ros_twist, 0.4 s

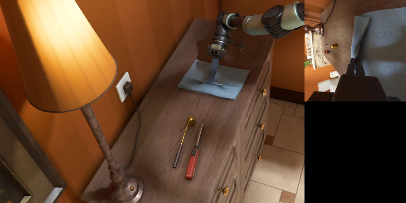R 540 60 35, 2 76 -64, -1 -64 -76, 3. Camera 129 1000 1039, 42 -55 -72, -88 -44 -18

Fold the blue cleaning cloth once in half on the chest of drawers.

twist: {linear: {x: -0.009, y: -0.156, z: 0.002}, angular: {x: -0.22, y: 0.00, z: 0.00}}
gripper: {position: 0.000}
